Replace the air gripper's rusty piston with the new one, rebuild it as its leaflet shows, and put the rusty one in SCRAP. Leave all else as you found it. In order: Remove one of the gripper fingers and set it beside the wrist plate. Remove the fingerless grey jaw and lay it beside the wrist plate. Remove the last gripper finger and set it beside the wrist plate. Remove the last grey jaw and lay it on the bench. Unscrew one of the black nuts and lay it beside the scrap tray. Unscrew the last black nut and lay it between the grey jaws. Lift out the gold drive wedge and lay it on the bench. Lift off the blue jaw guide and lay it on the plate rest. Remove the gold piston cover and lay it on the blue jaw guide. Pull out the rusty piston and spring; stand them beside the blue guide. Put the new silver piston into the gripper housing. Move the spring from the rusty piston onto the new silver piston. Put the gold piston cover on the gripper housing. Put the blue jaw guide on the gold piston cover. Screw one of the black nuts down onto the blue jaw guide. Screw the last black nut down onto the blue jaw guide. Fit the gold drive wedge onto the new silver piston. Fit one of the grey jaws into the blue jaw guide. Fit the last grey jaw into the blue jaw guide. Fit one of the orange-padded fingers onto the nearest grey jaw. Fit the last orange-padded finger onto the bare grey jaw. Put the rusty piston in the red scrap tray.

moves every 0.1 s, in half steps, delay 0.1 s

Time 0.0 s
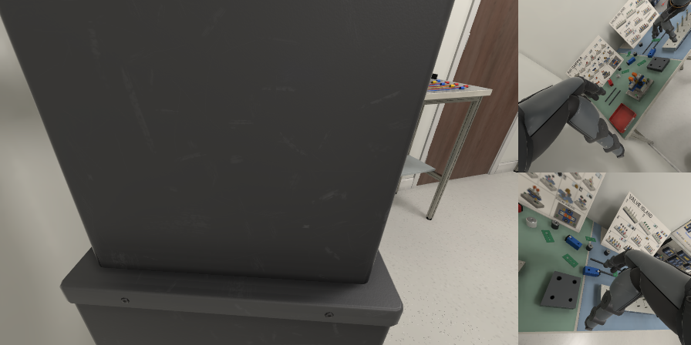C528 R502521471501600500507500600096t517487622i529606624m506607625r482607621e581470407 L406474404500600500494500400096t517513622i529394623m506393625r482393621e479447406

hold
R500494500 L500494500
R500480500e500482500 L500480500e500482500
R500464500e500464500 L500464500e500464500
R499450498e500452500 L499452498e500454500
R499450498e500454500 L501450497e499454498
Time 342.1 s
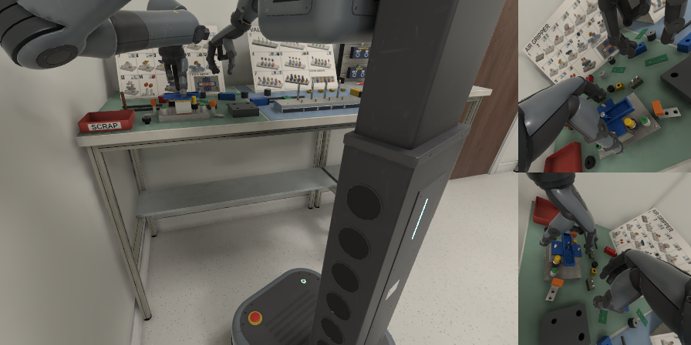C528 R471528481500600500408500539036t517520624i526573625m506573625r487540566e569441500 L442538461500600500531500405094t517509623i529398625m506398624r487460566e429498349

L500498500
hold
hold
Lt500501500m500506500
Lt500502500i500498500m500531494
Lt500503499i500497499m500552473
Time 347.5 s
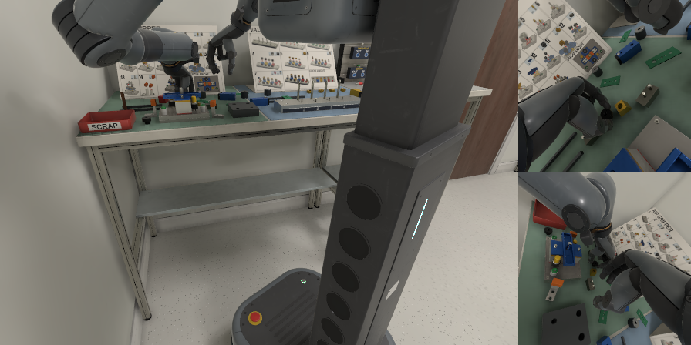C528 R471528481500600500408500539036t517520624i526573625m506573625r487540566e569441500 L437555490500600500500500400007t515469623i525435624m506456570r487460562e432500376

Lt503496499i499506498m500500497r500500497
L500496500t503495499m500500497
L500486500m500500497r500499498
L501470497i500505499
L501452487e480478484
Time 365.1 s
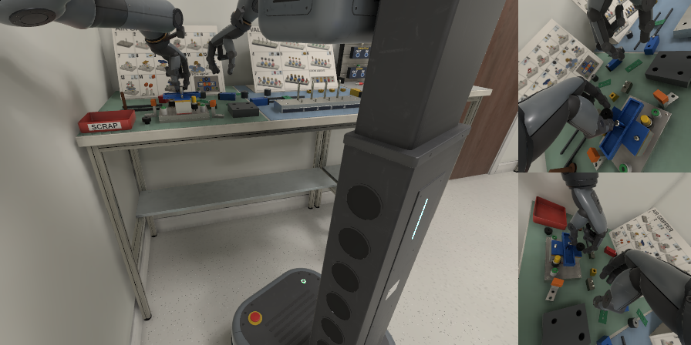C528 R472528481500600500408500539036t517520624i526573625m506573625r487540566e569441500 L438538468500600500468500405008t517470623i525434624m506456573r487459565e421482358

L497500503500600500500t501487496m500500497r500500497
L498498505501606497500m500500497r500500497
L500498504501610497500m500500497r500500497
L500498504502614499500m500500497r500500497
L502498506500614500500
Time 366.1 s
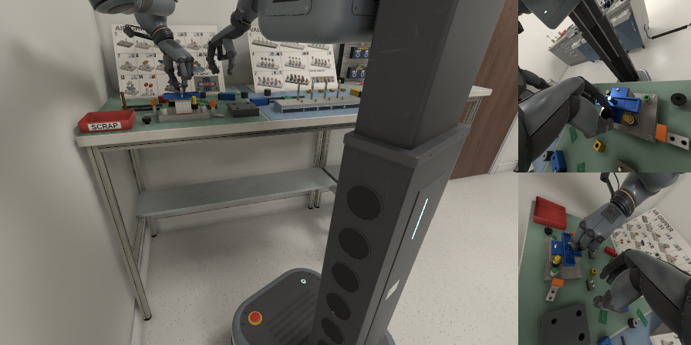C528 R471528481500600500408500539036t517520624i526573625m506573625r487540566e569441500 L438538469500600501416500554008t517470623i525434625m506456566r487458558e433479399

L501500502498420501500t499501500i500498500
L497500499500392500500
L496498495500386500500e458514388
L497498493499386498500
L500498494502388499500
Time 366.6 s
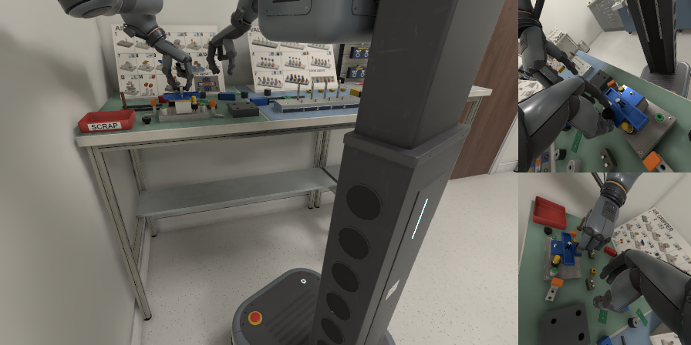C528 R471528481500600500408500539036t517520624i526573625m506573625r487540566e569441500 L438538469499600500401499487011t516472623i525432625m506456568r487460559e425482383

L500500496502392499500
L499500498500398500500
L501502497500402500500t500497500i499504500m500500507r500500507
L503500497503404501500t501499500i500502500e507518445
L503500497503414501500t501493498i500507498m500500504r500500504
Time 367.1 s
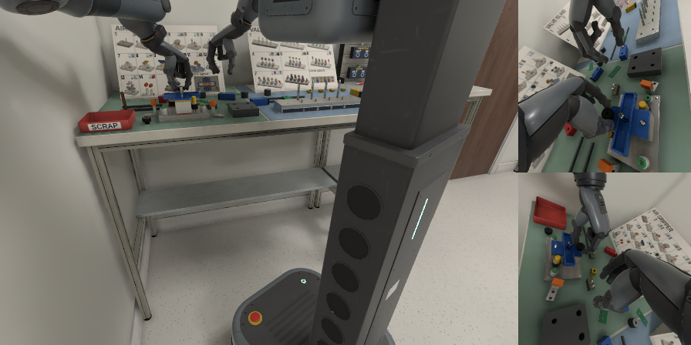C528 R472528481500600500408500539036t517520624i526573625m506573625r487540566e569441500 L438538468500600499464499407010t516471623i525433625m506456571r487460563e421483356

L502498499503448501500t502488496i499512496m500500497r500499498
L500500500503490501500t501487496i499513496m500500497r500500497
L498500501500540500500t501490498i499511497m500500497r500500497
L496500502500576500500t501494499i499506499m500500497r500500497
L495500504500594500500t502493498i500507498m500500497
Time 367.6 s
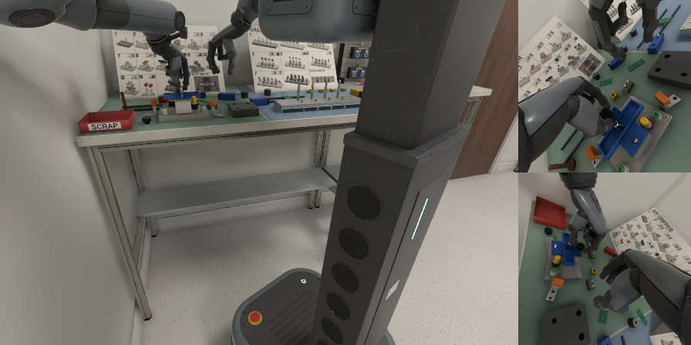C528 R472528481500600500408500539036t517520624i526573625m506573625r487540566e569441500 L438538468500600500475500403007t516469623i525435624m506456570r487460562e421482357

L495500504500600500500t501491497i499509497m500500497r500500497
L498498505502604499500t501489497i499512496m500500497r500499497
L500498504501610497500t501488497i499513496m500500497
L502498506501612497500m500500497r500499498
L502498506499614498500m500499498r500499498
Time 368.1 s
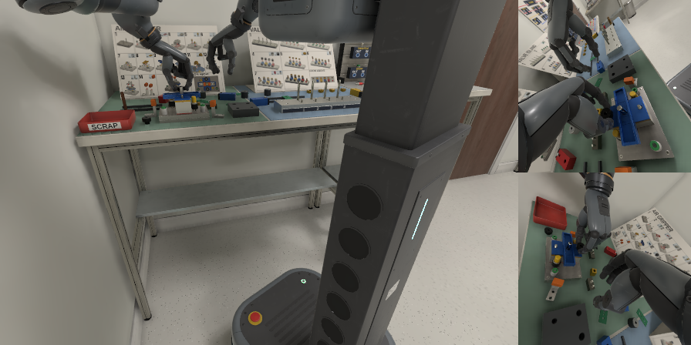C528 R471528481500600500408500539036t517520624i526573625m506573625r487540566e569441500 L438538468500600500407500463007t517468623i525434624m506456565r487458558e423482378

L505498507500616500500
L507498506500616500500
L506498504500596500500
L506498504500550500500
L505498502500516500500
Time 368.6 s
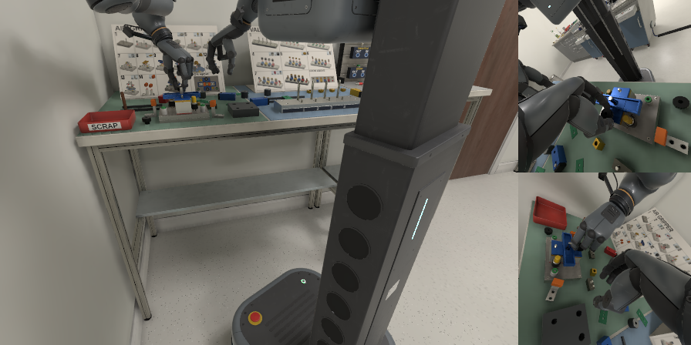C528 R471528481500600500408500539036t517520624i526573625m506573625r487540566e569441500 L438538469500600500415500553007t517469623i525435624m506455564r486458556e433479399

L505498502
hold
Lt500493498i499507498
L507498501t500499500i500501500
L505498502500480500500t500501500i500499500e489496485
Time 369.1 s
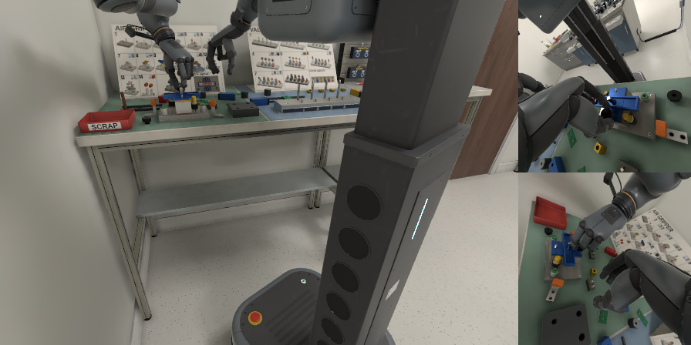C528 R471528481500600500408500539036t517520624i526573625m506573625r487540566e569441500 L438538469499600500416499554008t517469623i525434624m506455564r486458556e433479400

L503498501500436500500t500501500i500498500
L499498498499402498500t500501500i500498500
L498500496499390498500e459516396
L498500494500386500500
L498500494502386499500i500502500
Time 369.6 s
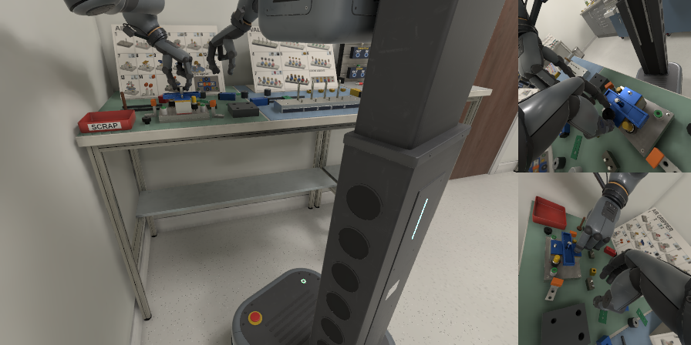C528 R472528481500600500408500539036t517520624i526573625m506573625r487540566e569441500 L438538469499600499401499485012t517472623i525432624m506455564r486458556e424481379

L500500496502390499500
L500500496502396499500e487488410
L501500497502400499500t500498500i500498500m500501511r500502511e494494429
L503502497500402500500i500502500r500502510e513538438
L503500497502406499500t500492498i499508498m500500506r500501506e527568454
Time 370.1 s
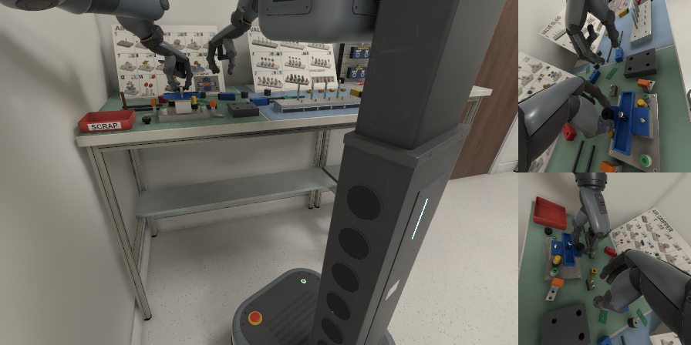C528 R472528481500600500408500539036t517520624i526573625m506573625r487540566e569441500 L438538468500600499457499410011t517471623i525432625m506457569r487459562e421484357

L502498499503434501500t501487496i499515496m500500497r500499498
Lt502486496m500500497r500500497
L498500501501526502500t503488497m500500497r500500497
L496500502500572500500t503490498i499509498m500500497r500500497
L494500502500594500500t503489497i499511497
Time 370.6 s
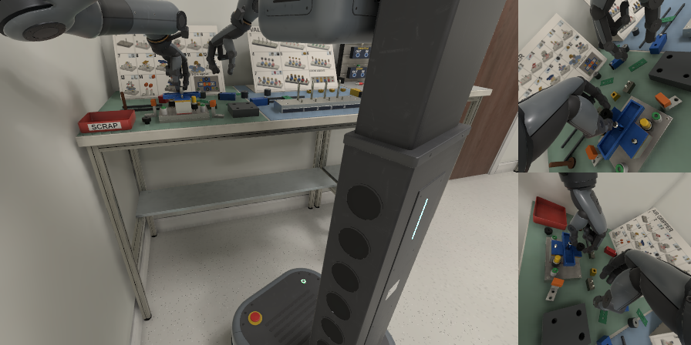C528 R472528481500600500408500539036t517520624i526573625m506573625r487540566e569441500 L438538468500600500479500402007t516469623i525435624m506456570r487459562e422486356

L497500503500602500500t502487496i499512496m500500497r500500497
L500500504502606499500t501486496i499514496m500500497r500499497
L502498504501610497500m500500497
L502498504499614498500m500499498
L504500505499616498500m500499498r500499499
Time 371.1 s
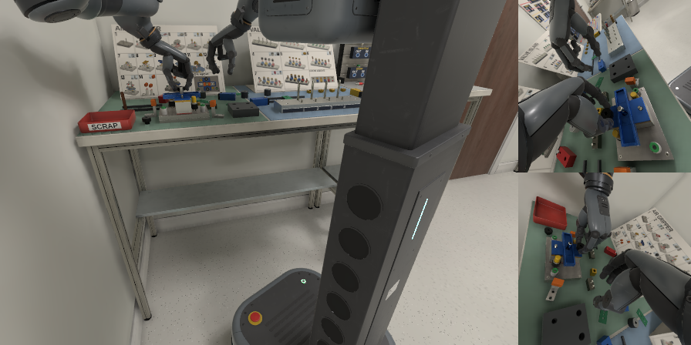C528 R472528481500600500408500539036t517520624i526573625m506573625r487540566e569441500 L438538468499600500413500451007t516469623i525434625m506456565r487458558e423484371

L506500504500616500500e535476615
L508498503500618500500
L508498503500598500500t501492498i499508498
L508498503499556498500t500498500i500501500
L505498502500502500500t500500499i500499500m500500501
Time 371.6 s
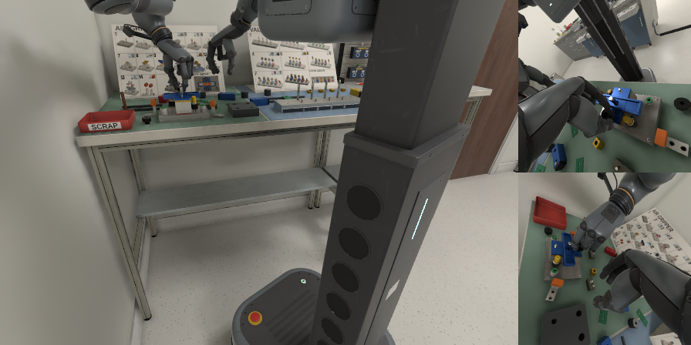C528 R471528481500600500408500539036t517520624i526573625m506573625r487540566e569441500 L438538469500600501414499552008t517470623i525435625m506455563r486457557e433479399

L502500499500444500500t499501500i500498500e475506461
L499500498500404500500t499501500i500498500
L496500495499388498500t500501500i500497500
L498500494499386498500t500501500e464516387
L498500494500386500500i500500499
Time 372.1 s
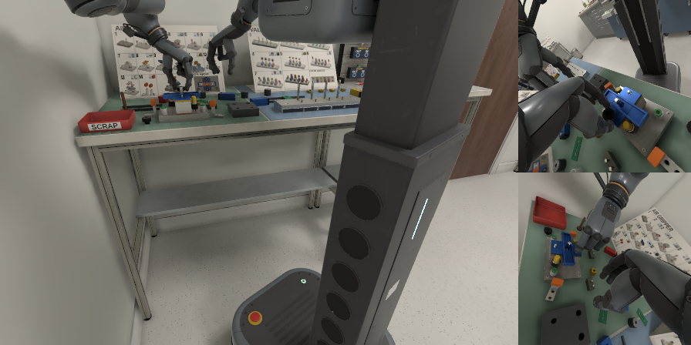C528 R471528481500600500408500539036t517520624i526573625m506573625r487540566e569441500 L438538469499600500401499487013t516473623i526431625m506455564r486457557e424483380

L498500496500388500500t501503500i500501500m500501502r500501503
L500500496502394499500m500500506r500502506
L501500497502400499500t501497500m500501510r500502510
L503502497500404500500t500495500i500499500r500501507
L503500497500406500500m500500505e512528456
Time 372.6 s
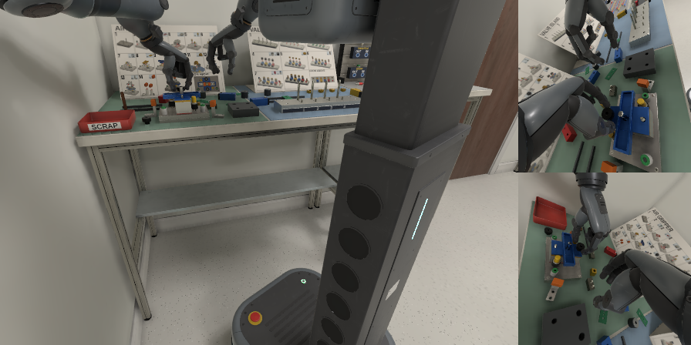C528 R472528481500600500408500539036t517520624i526573625m506573625r487540566e569441500 L437538468499600499448499415014t517475623i525431625m506456570r487459563e421482360

L504500498503430501500t500501500i500501500
L502500499503466501500t501497499i500507499
L502502499502516499500t501491497i499512497m500500497r500500497
L498502501500562500500t502485496i499515496
L496502502500588500500t501487496m500500497r500500497
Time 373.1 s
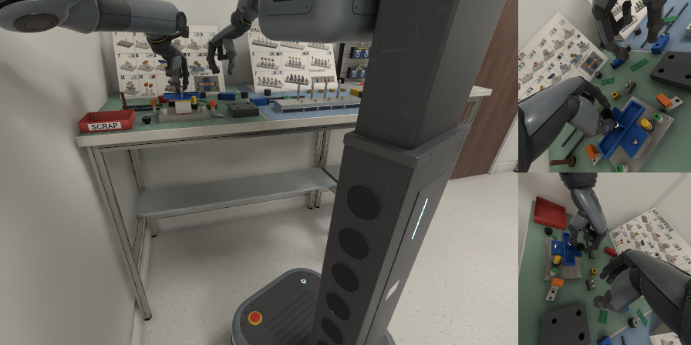C528 R472528481500600500408500539036t517520624i526573625m506573625r487540566e569441500 L438538468500600500482500402008t517469623i525434624m506456573r487459565e422484356

L497500503500596500500i499514496m500500497r500500497
L497500503500600500500m500500497r500500497
L500498504502606499500m500500497r500500497
L500498504502612499500m500500497r500500497
L502500506501614497500
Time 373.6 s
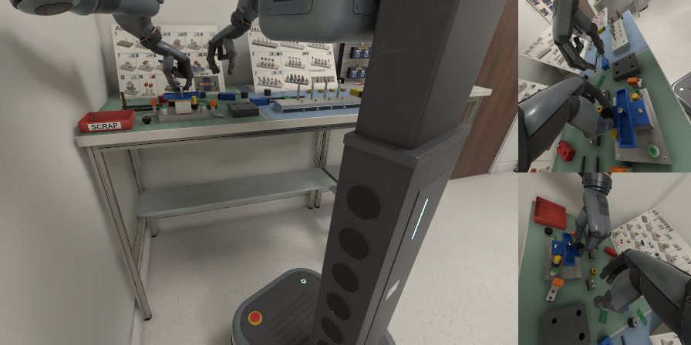C528 R472528481500600500408500539036t517520624i526573625m506573625r487540566e569441500 L438538468499600500412500453007t517469623i525435624m506456569r487459560e423482375

L504498505500616500500m500500497r500499498
L506498504500614500500
L506498504500610500500t501487497m500500497r500499498
L506498504498574501500
L505498502498530501500
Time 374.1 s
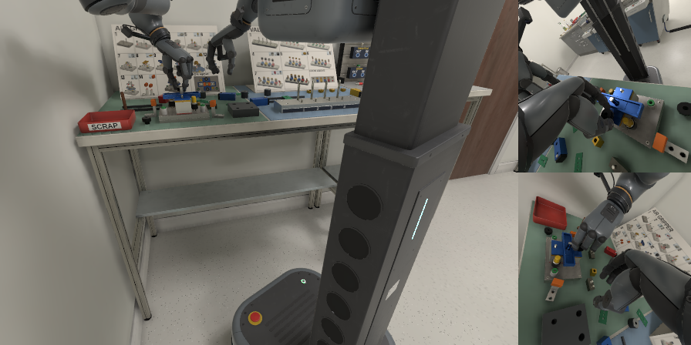C528 R471528481500600500408500539036t517520624i526573625m506573625r487540566e569441500 L438538469500600501413500549008t517470623i525435624m506456564r487458557e433479399

hold
L505498502500502500500
Lt501489497i499510497m500499500r500499500
L505500502500502500500t501496499i500504499
L505500502500498500500t500501500i500499500m500501500r500501500e497494499
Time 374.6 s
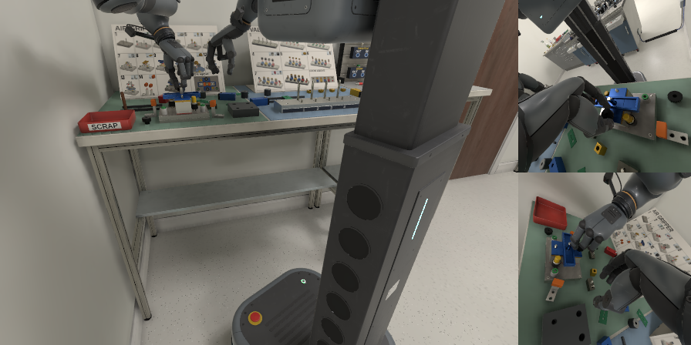C528 R471528481500600500408500539036t517520624i526573625m506573625r487540566e569441500 L438538469500600500416500554008t517470623i525435624m506456564r486458557e433479400

L503500503500460500500t500501500i500499500m500501500r500501500e481500471
L501500502500416500500t499501500i500498500
L497500497500392500500t499502500i500498500
L495498493499386498500t500502500i500498500e460514389
L497498493501386497500i500499500e465506385
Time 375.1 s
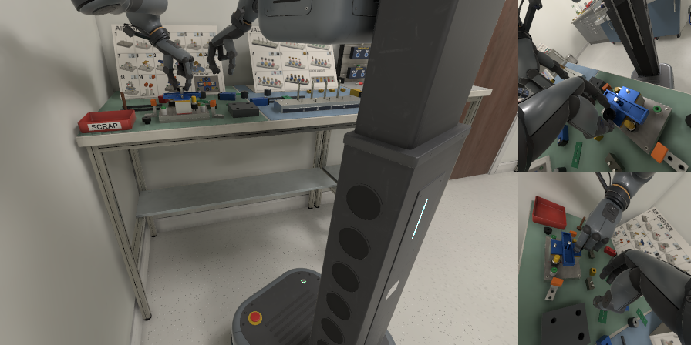C528 R472528481500600500408500539036t517520624i526573625m506573625r487540566e569441500 L438538469499600500400499496012t516473624i525432625m506456564r487459557e425482382

L498500496502386499500t501503500m500500504r500501504
L499502498500392500500m500500506r500501505
L501500497500398500500t500499500m500500509r500501508
L502500495500404500500t500495500i500504500m500500508r500500507e502508432
L502502495503406501500i500499500
